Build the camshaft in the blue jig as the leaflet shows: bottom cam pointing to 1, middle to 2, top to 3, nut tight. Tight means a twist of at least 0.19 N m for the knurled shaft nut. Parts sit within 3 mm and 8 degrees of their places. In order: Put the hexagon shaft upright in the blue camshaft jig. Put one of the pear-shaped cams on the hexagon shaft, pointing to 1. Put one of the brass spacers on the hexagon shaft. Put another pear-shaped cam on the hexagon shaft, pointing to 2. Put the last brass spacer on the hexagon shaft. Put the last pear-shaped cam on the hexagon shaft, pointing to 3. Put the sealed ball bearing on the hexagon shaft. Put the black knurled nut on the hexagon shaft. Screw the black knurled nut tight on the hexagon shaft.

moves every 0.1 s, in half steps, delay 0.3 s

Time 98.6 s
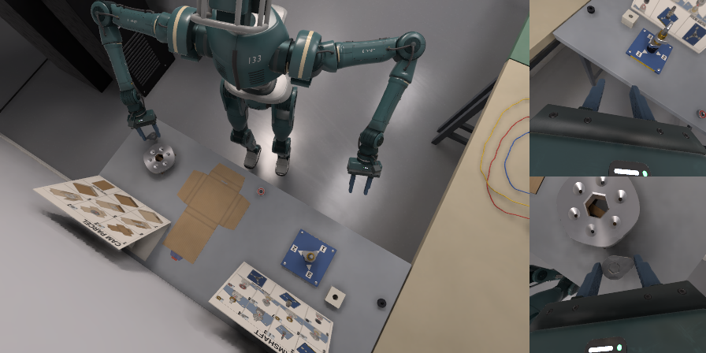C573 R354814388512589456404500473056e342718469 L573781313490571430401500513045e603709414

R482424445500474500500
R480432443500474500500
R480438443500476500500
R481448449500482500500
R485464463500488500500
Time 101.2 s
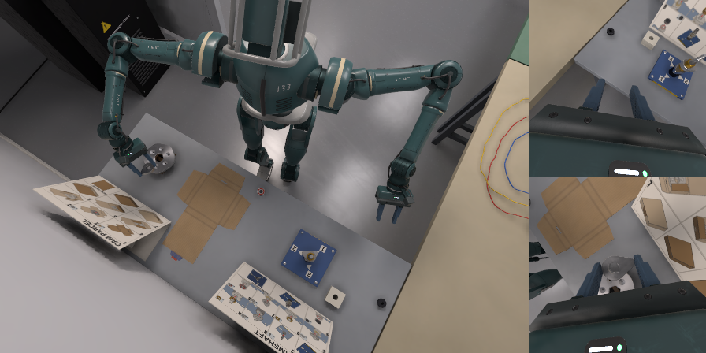C573 R370783337527589464420500440056e362719432 L598781285490571430401500513045e626709388

B522534500
B521532500
B520530500
B517527500
B515523500
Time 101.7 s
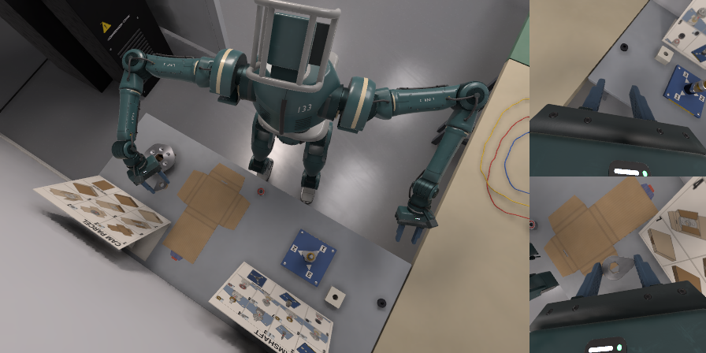C573 R386782319527589464420500440056e378719414 L613781267490571430401500513045e641709369

B512519500
B509514500
B507510500
B504506500
hold
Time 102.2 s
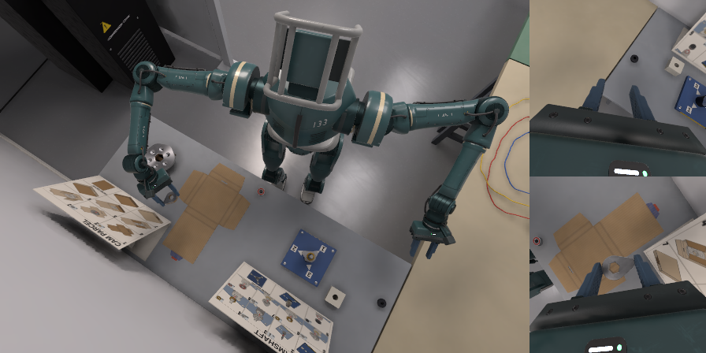C573 R396782307527589464420500440056e388719402 L623781255490571430401500513045e652709357

hold
hold
hold
hold
hold
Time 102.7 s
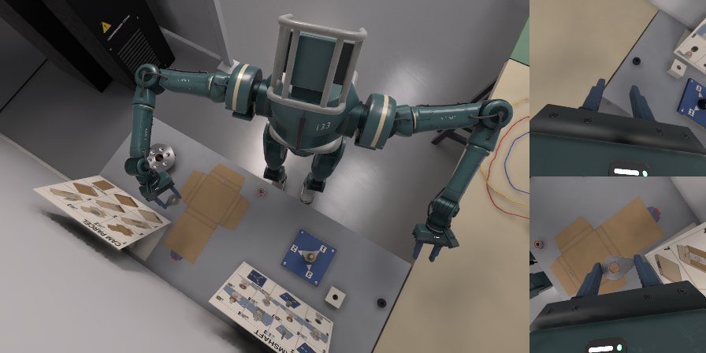C573 R397782306527589464420500440056e391719399 L624781253490571430401500513045e654709354

hold
R530500487500496500500
R563502473500490500500
R587502462500486500500
R598502457500484500500
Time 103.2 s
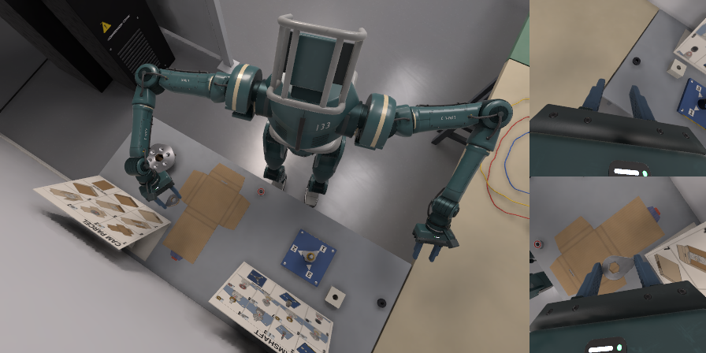C573 R398782305527589464420500440056e391719399 L624781253490571430401500513045e654709354

R604504455500484500500
R606504457500482500500
R604502457500480500500
R604502457500480500500e507508417
R606502457500480500500
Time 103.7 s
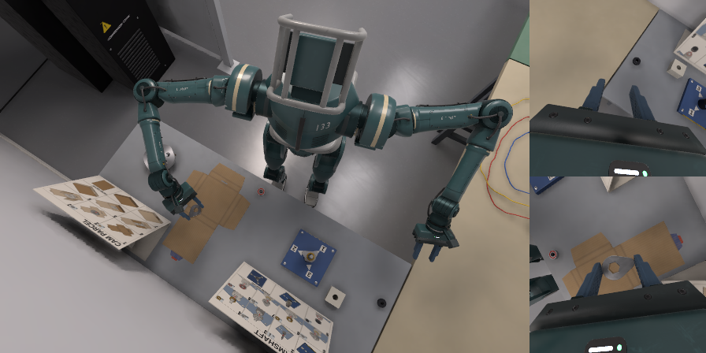C573 R423783295532589468429500429056e389722387 L624781253490571430401500513045e654709354

R604502457500480500500
R602502458499480498500
R604502457499478498500
R604502457500478500500
R604500457498480501500
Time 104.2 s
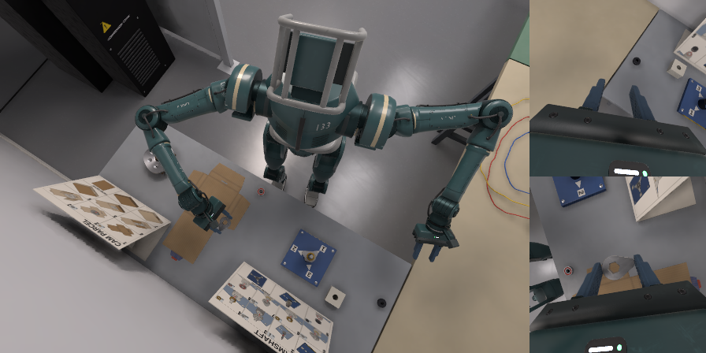C573 R451784283537589475444500417056e392726364 L624781253490571430401500513045e654709354

R606500457498480501500e555504411
R604500457500480500500
R605500459499480498500
R605500459499480498500
R603502460500480500500
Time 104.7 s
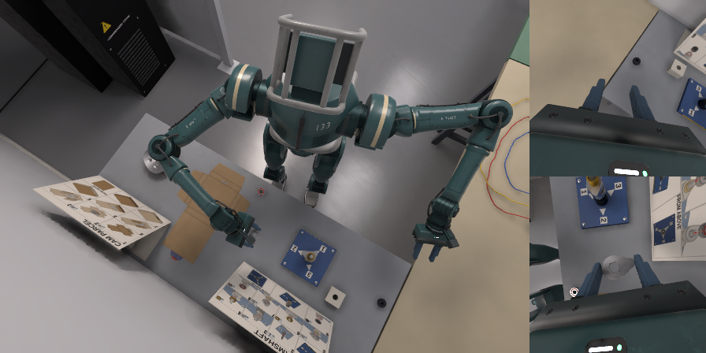C573 R480785272542589483462500408056e404729339 L624781253490571430401500513045e654709354

R601502460500482500500
R600500463498484499500
R594500465498486499500
R575500472500490500500
R553500481500492500500
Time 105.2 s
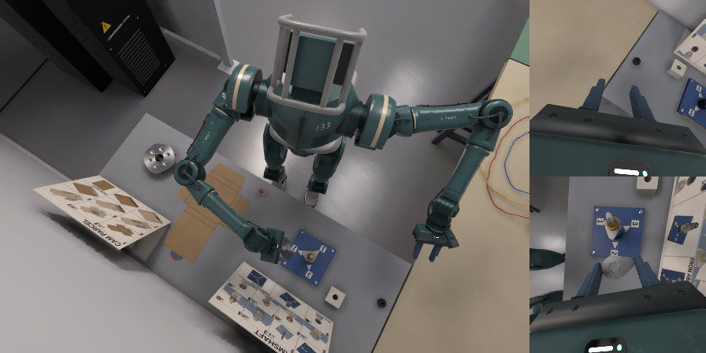C573 R508786261544589491480501402056e426731319 L624781253490571430401500513045e654709354

R526498490
hold
hold
hold
hold
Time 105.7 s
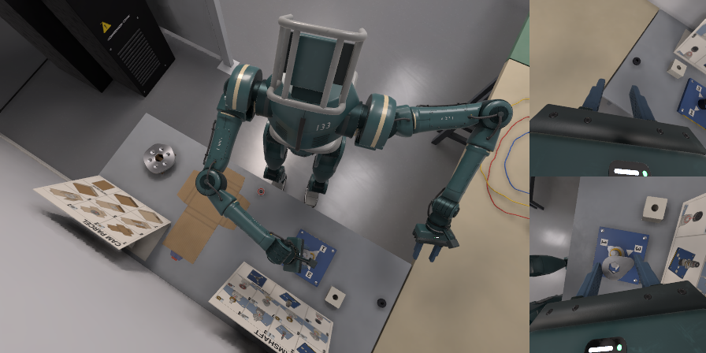C573 R523786255545589494487500401056e444732311 L624781253490571430401500513045e654709354

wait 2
R516502497
R532506495500498500500
R536512496
R529514498
R515516500
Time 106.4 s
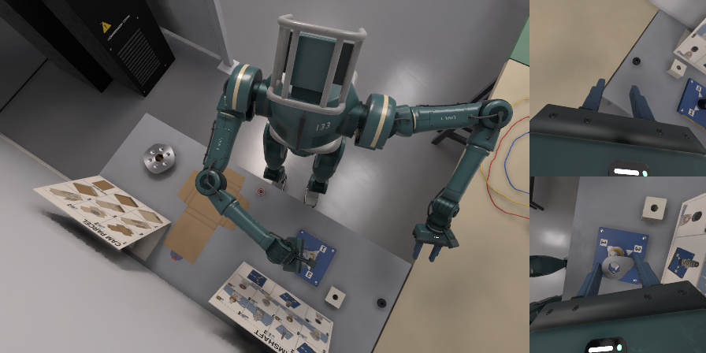C573 R524786255545589494487500401056e445732311 L624781253490571430401500513045e654709354

R502518501
R500522500
R500522500
R500522500
R498522499
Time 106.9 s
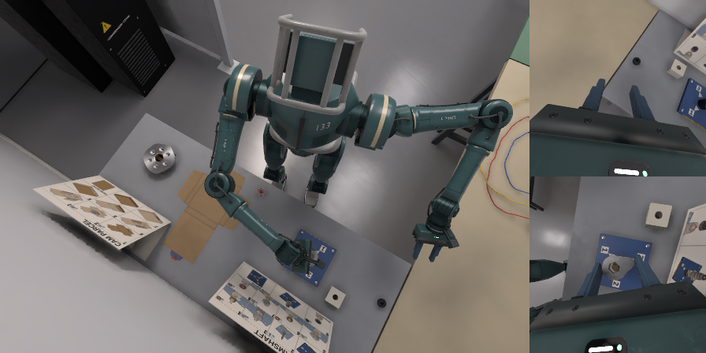C573 R530790255545589494488500401056e451734309 L624781253490571430401500513045e654709354

R500524500
R500524500
R500522500
R500518500
R500512500
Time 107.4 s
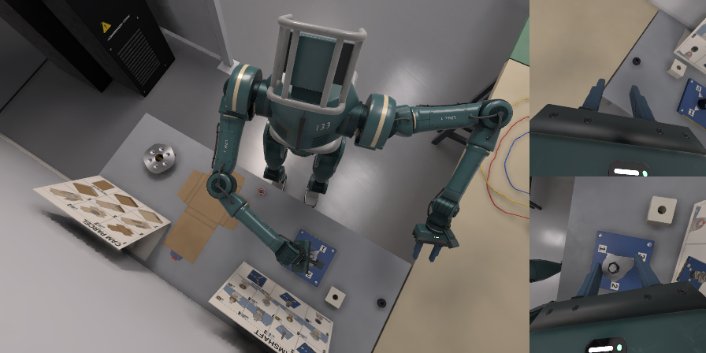C573 R530797254545589494488500401056e452738310 L624781253490571430401500513045e654709354

hold
hold
hold
R499506502501500502516
hold
R500504500
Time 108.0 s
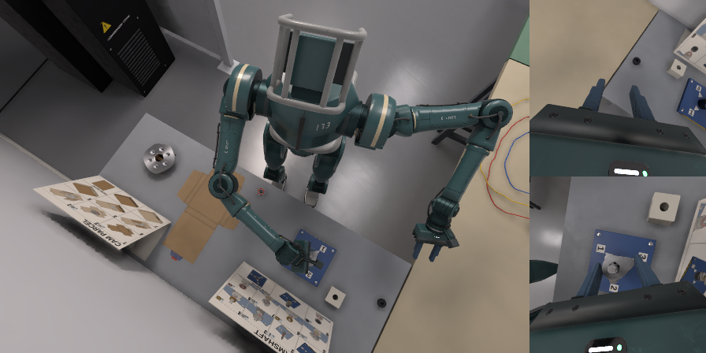C573 R530800254545589494488500401056e453739310 L624781253490571430401500513045e654709354

hold
hold
hold
R486472502 L472506489500508500513
R470442504499500498500 L440514480500516500500
R450426506499510496500 L414518477500522500500
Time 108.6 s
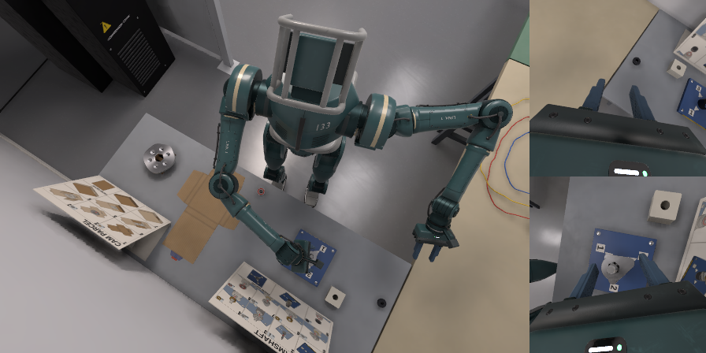C573 R530801255545589494488500401072e453739310 L624781253490571430401500513045e654709354

R434424511500522494500 L401520481500526500500
R420436517500530492500 L393520491502528499500
R411454524497534490500 L392520500502530499500
R405470525497536488500e396482559 L392520508500532500500
R408480527497536490500 L392518517500532500500
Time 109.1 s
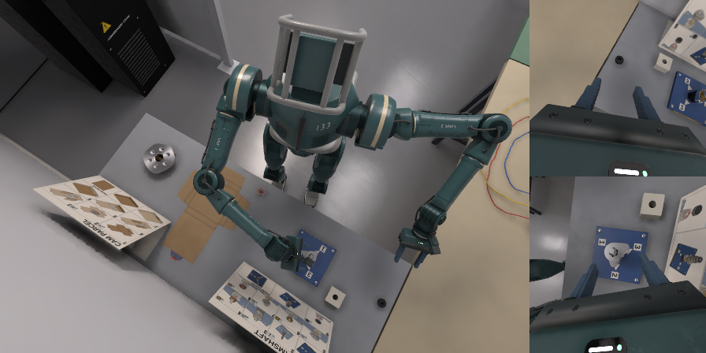C573 R520786256546588490480499402072e439733313 L607785249480571432404500529058e654714343

R410488526495536491500 L394518522501534502500
R410492526495536491500 L394518529501534502500
R410496526495536491500 L398518538500534500500
R408500527494538493500 L400516543500536500500
R408502529492536494500 L401514547502536499500
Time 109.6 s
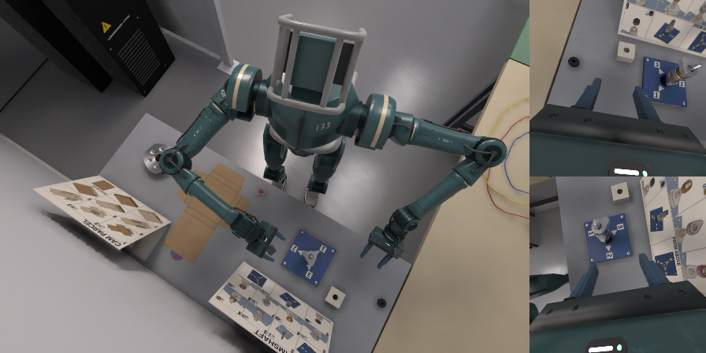C573 R495778263548583471449499414072e413728329 L578790251461571442417500556058e651719328

R408504529492536494500 L402514551502536499500e472520446
R404506530492536494500 L408514556500536500500
R401510531492536494500 L411514561500536500500
R399510533492534494500 L413514567500536500500
R405512532493532496500 L414514569500536500500
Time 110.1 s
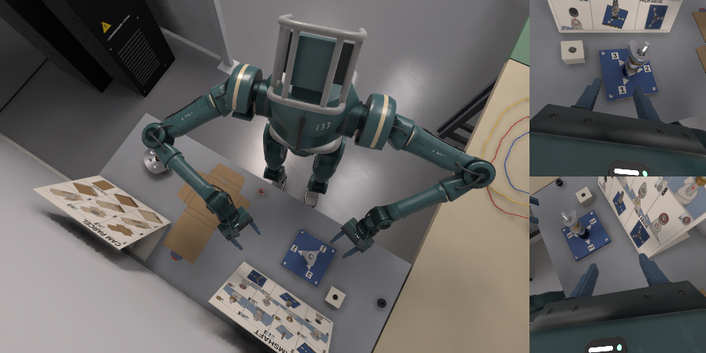C573 R471778270540577450422499437072e397729352 L551795263444572458440500580058e644726314

R424510526493524498500 L416514570500536500500e449522446
R445508518496516499500 L419514573502536499500
R470506511498508501500 L422514575500536500500
L424514576500534500500
R500500500 L425514580500532500500e427530455
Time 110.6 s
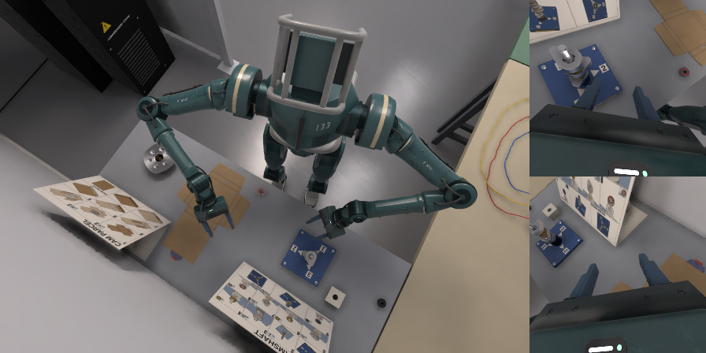C573 R446780279527571435407500462072e390728376 L527799280434572479470500595058e633733300

L428516581502532499500
L430516581500532500500
L432518580500530500500
L435520577500528500500
L441522569500524500500e416526483
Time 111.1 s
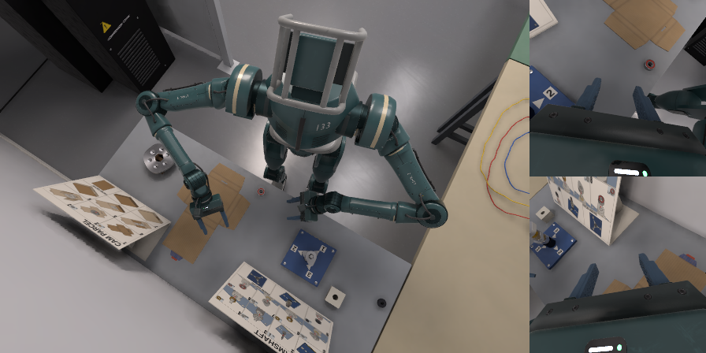C573 R442781280524571433406500466072e390727379 L506803301431573501502500600058e614741287

L454524551500518500500
L466522533500514500500
L484514515
hold
L500500500
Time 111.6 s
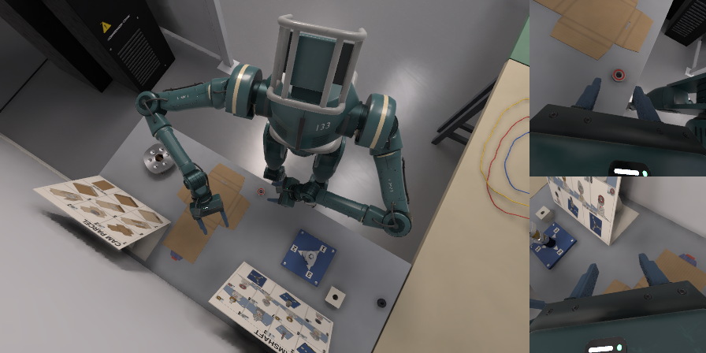C573 R442781280524571433406500466072e390728379 L489809320434573518526500597058e592749282

hold
hold
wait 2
L489518499
L479536500
L474542503
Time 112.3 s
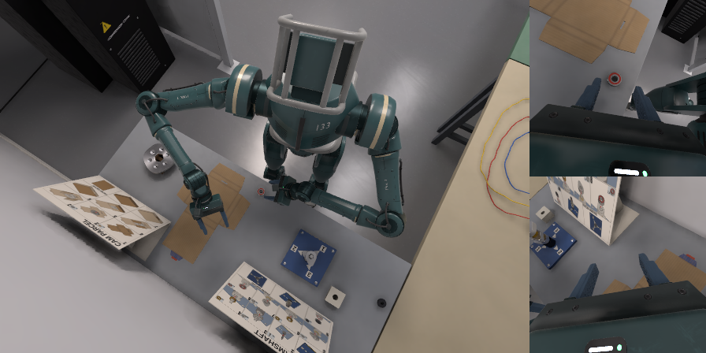C573 R442781280524571433406500466072e390728379 L487811322435573520529500596058e588750282

L474536505
L477530507
L478524504
L483520505e478508504
L487516504
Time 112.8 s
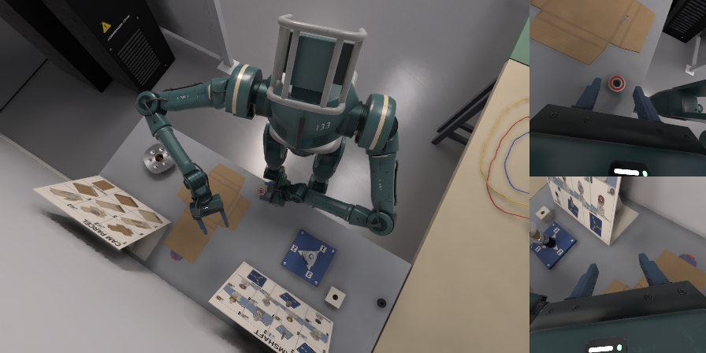C573 R442781280524571433406500466072e390728379 L482820323435573520529500596058e583756284

L492508502
hold
hold
L500500500500500500460
L500500500500500500460
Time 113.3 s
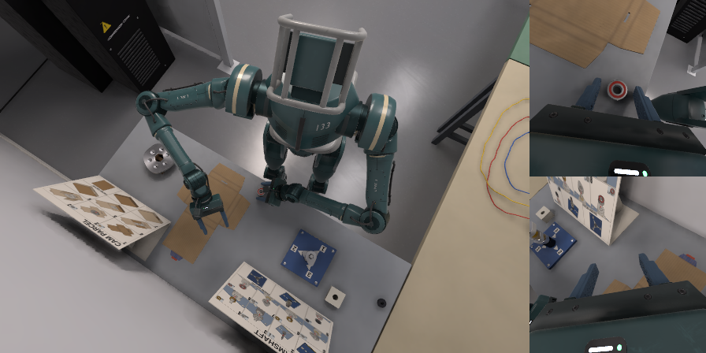C573 R442781280524571433406500466072e390727379 L478824323435573520529500596058e578758285

L500500500500500500460
L500500500500500500460
L500500500500500500465
hold
L500494500
L499472496500496500500
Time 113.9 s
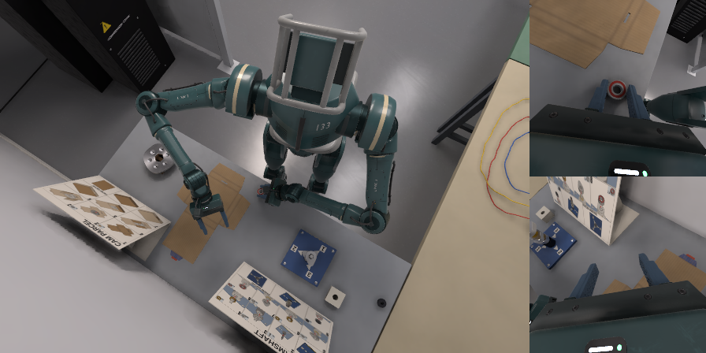C573 R442781280524571433406500466072e390727379 L478824323435573520529500596033e578759285

L501446489500492500500
L505430467500488500500
L507426446500482500500e525456478
L515436429500478500500
L524446418500478500500
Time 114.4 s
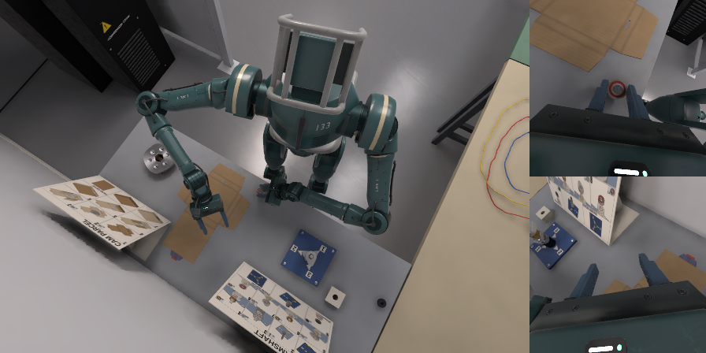C573 R442781280524571433406500466072e390727379 L478818323434573518526500597033e580757285

L535454413502476499500
L544460414500474500500
L554466420500474500500e566466506
L563470423500474500500e570466511
L571474428500474500500e574468518
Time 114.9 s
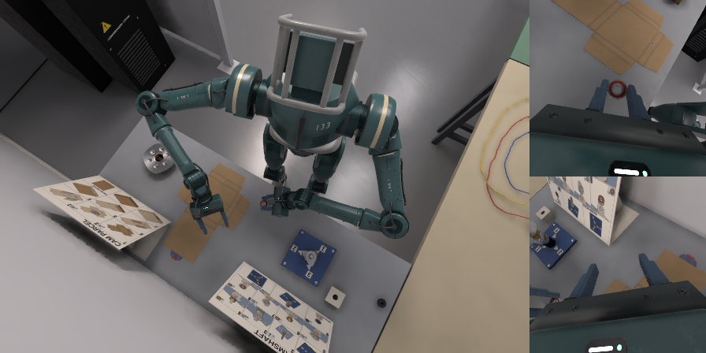C573 R442781280524571433406500466072e390727379 L484801303432573505506500600033e591746281

L577474434499472498500
L581476441499474498500
L586480446500474500500
L587480448500474500500
L587482448500476500500e567464545
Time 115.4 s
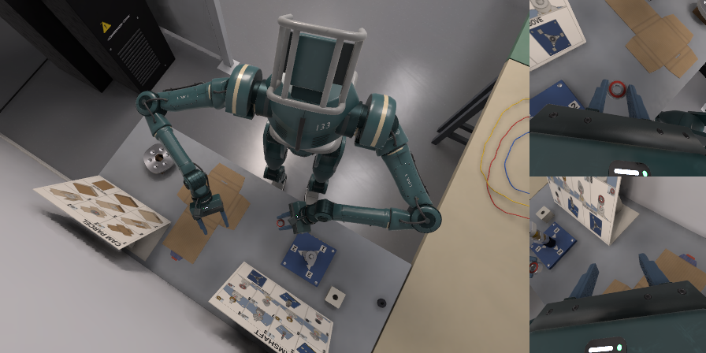C573 R442781280524571433406500466072e390727379 L501792283433573487481500598033e611737285

L579486444500478500500
L569490443500482500500
L550494448499486498500
L530496458499490498500
L512498476
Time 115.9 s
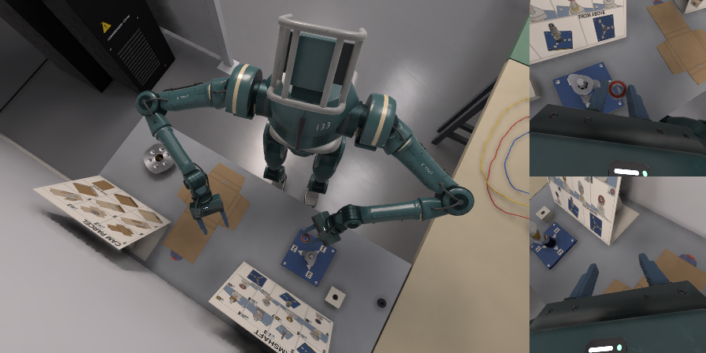C573 R442781280524571433406500466072e390727379 L525787269438573472459500591033e630729296

L504500493
hold
hold
hold
hold
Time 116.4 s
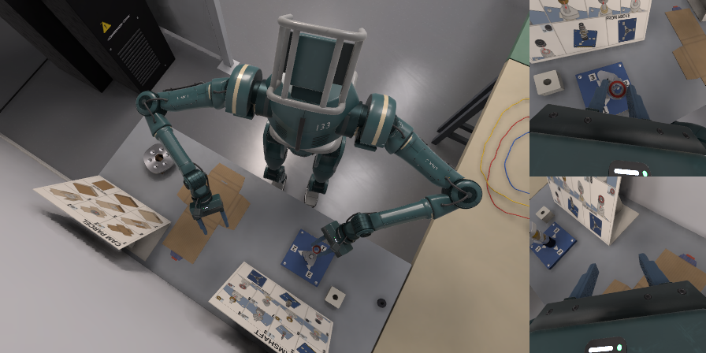C573 R442781280524571433406500466072e390727379 L532786260440573468452500588033e634727300

hold
L490500486
L480502475
L477504471
L482508474
L491512484
L496518495
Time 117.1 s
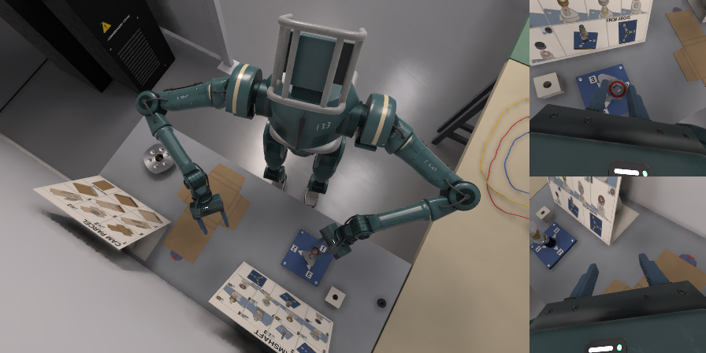C573 R442781280524571433406500466072e390727379 L530786258440573468452500588033e632728298

L500520500
L501522502
L501522502
L501522502
L500520500
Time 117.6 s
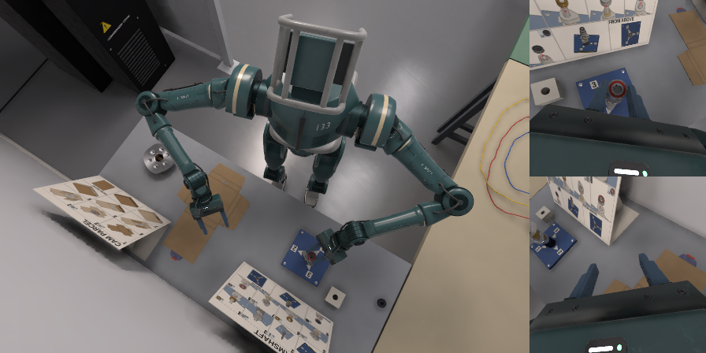C573 R442781280524571433406500466072e390727379 L528790254440573468452500588033e629730295

L500518500e497500497
L500512500
hold
hold
L500508500502500499517
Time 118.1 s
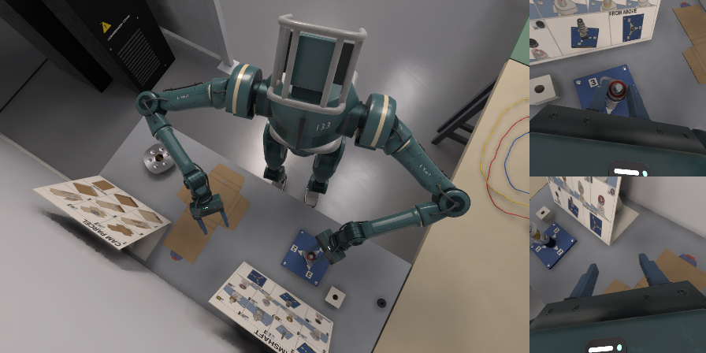C573 R442781280524571433406500466072e390727379 L528795254440573467452500588033e628732295

hold
hold
hold
hold
hold
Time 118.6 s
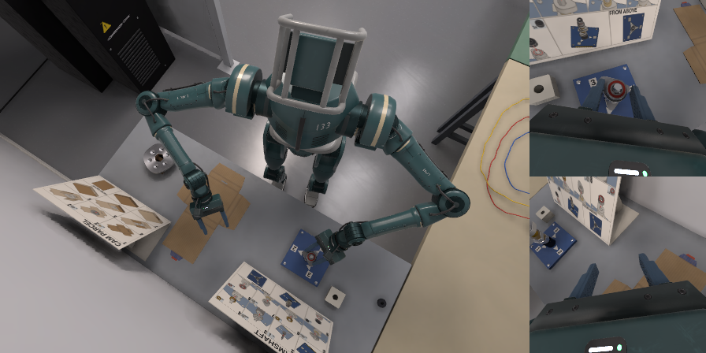C573 R442781280524571433406500466072e390727379 L528796254440573467452500588049e627732294

L519482509500500500506
L536460517500498500500
L546450514500494500500
L549454503500490500500
L555468476500482500500
L565484450500476500500
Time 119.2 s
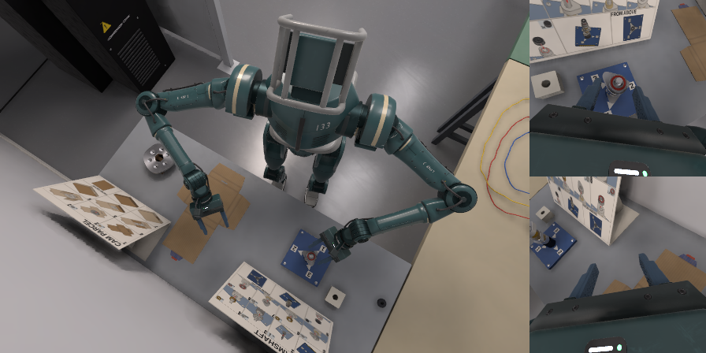C573 R442781280524571433406500466072e390727379 L533791256440573467451500587056e631729298

L570500434500470500500
L573512429499468502500
L576524430499466502500
L575528435500466500500
L576532440500464500500e501502502
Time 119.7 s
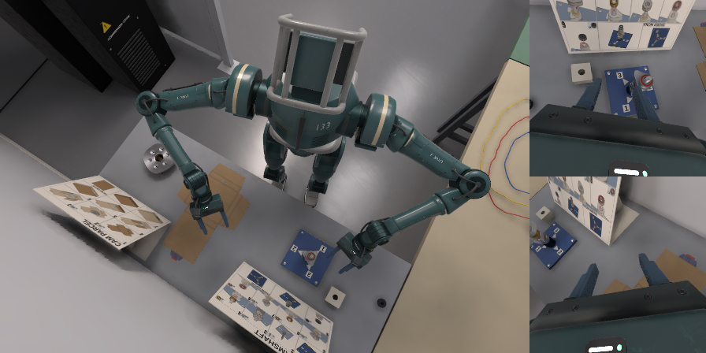C573 R442781280524571433406500466072e390727379 L550785246449573455434500575056e640725306

L576536447498464501500e501504502
L580540452498464501500e501508504
L581544458498466501500
L585548463498466501500
L587552471500466500500
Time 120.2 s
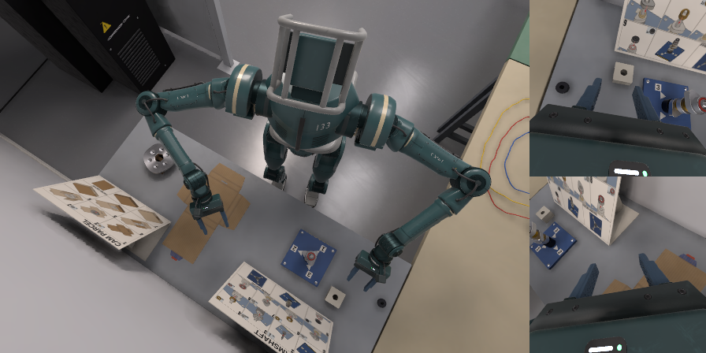C573 R442781280524571433406500466072e390728379 L571794229465572440413500550056e641726309

L583552476500468500500
L575552480499472498500
L555544482499480498500
L531532485500486500500
L512518492
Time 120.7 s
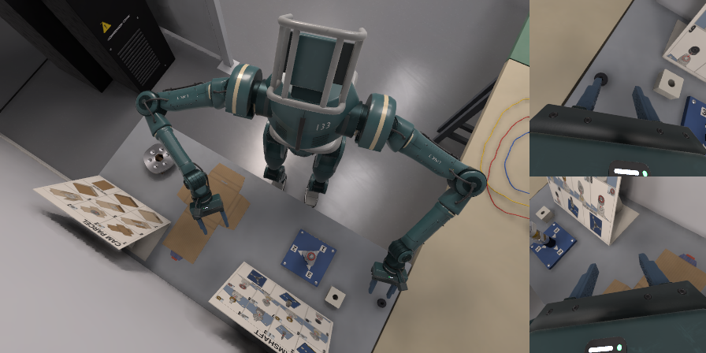C573 R442781280524571433406500466072e390727379 L594807221485571431402500521056e641730310

hold
L500500500
L500500500
hold
hold
hold
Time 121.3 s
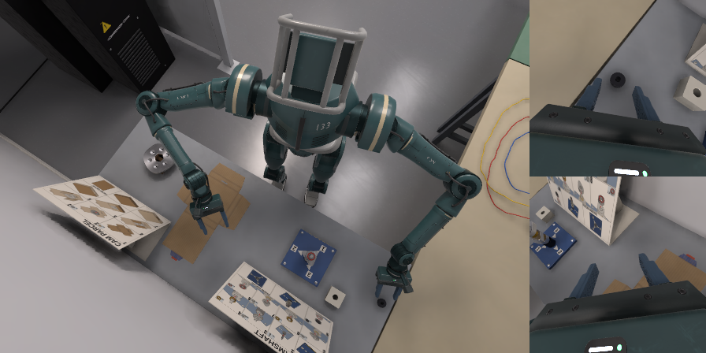C573 R442781280524571433406500466072e390727379 L600813218491571430401500512056e640734309

L496520487e487508485
L493540475e473522470
L494542471
L497534474
L498524478
L497518482
L499512490
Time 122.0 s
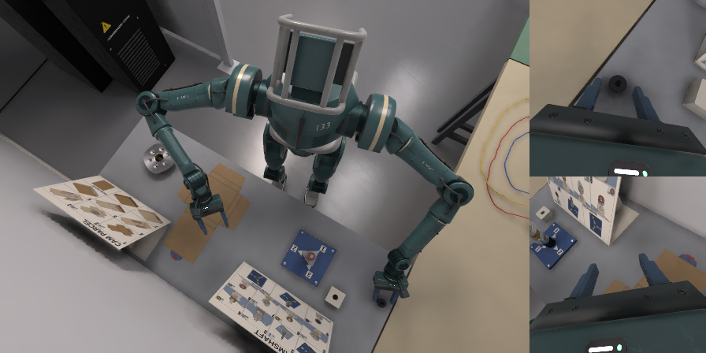C573 R442781280524571433406500466072e390727379 L599821213491571430401500512056e635737304

hold
hold
L498508494500500500460
L498508494500500500460
L500508494501500502460
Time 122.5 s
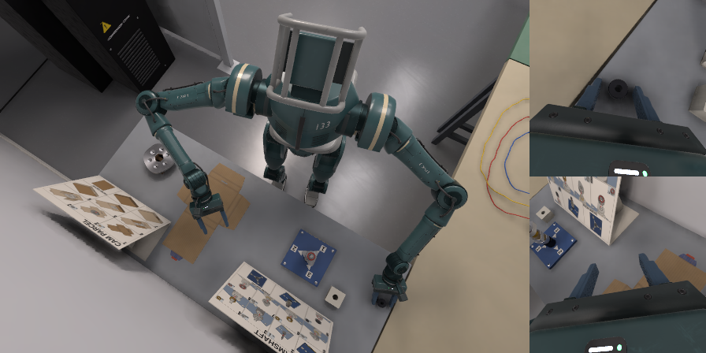C573 R442781280524570433406500466072e390727379 L598823211492571430401500512056e632740302

L501508496501500502460
L496508495498500501465
L497508497500500500500
L498504501
L498480501502506499500
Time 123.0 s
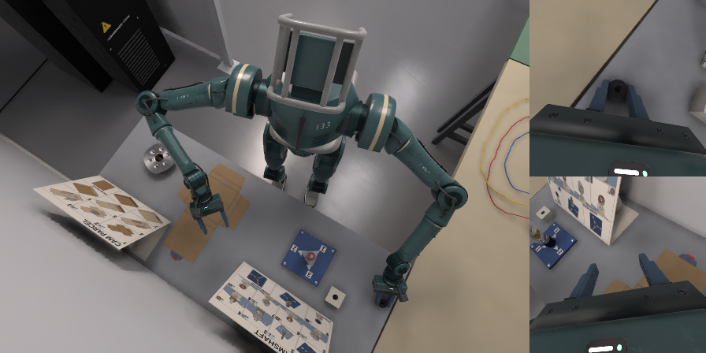C573 R442781280524571433406500466072e390727379 L599823210492571430401500512032e632740302

L494448502500512500500
L483416507498518501500
L470408517500526500500
L453412526500532500500
L441422534500534500500e522454519
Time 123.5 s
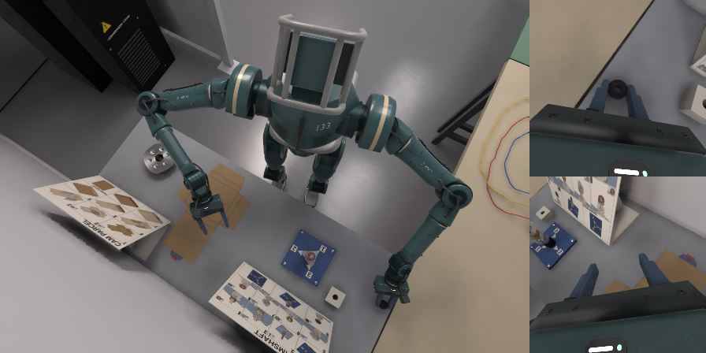C573 R442781280524571433406500466072e390727379 L597816210488571430402500517032e634737302

L431434541500534500500e514464513
L423444545500534500500
L419456551500536500500
L419464551498536501500
L417472553498536501500
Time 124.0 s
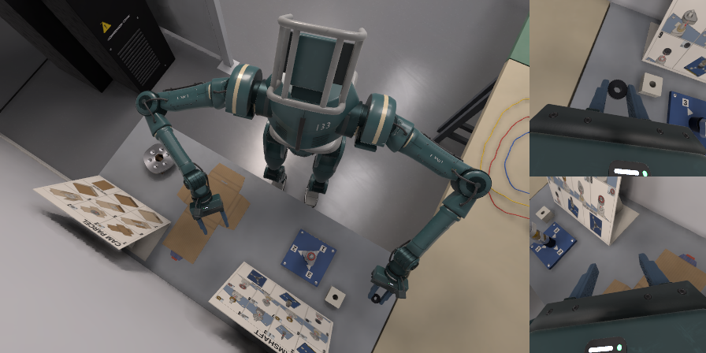C573 R442781280524571433406500466072e390727379 L582795219468571437411500545032e640724307

L414478554501536502500
L410482557501534502500
L411484559500534500500e483494476
L415490558500530500500e480494473
L423492551500526500500e477496471
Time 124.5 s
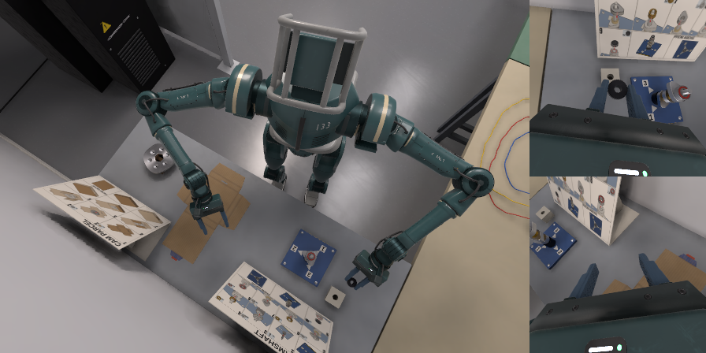C573 R442781280524571433406500466072e390727379 L560787233449571451431500572032e640722307

L437496543500520500500e481500476
Re501494496 L457498531501514502500
L478500517501508502500
hold
L500500500
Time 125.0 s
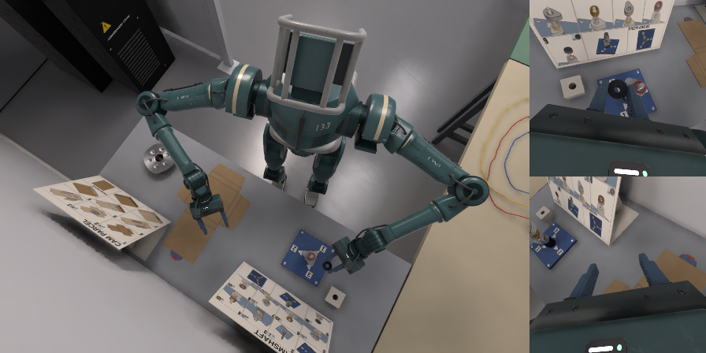C573 R442781280524571433406500466072e390728379 L539785247439571464450501587032e635721300

hold
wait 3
L486500508
L472500518
L465502523
L465504523
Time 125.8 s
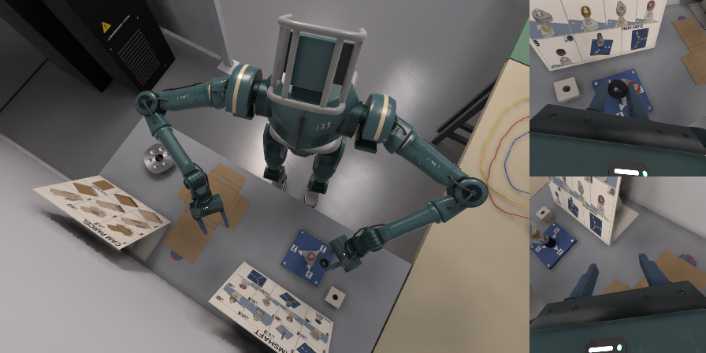C573 R442781280524571433406500466072e390727379 L537785248438570466452500588032e634721299

L468508520
L473512516
L484516511
L495518506
L500520500
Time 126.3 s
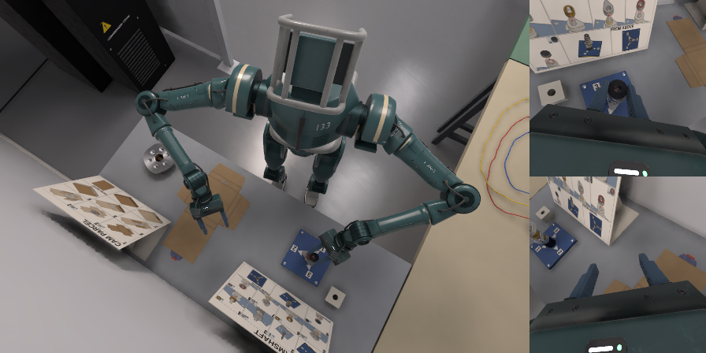C573 R442781280524571433406500466072e390727379 L529786253438571466452500588032e630724296

L500520500
L502514501502500499500
L502516501
hold
hold
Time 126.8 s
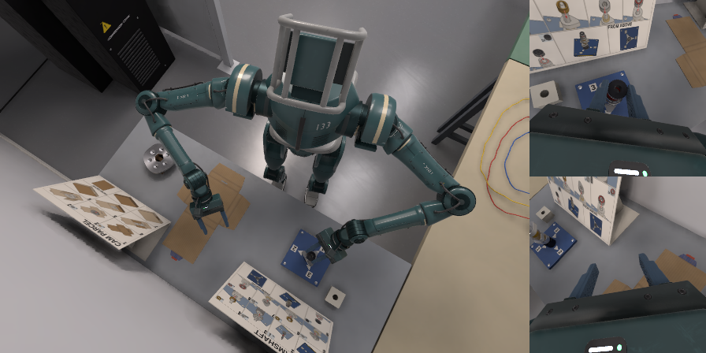C573 R442781280524571433406500466072e390727379 L527789254437569465452501588032e629727295

hold
L502506499
L502498499
L504496499
L504498499
L504508501
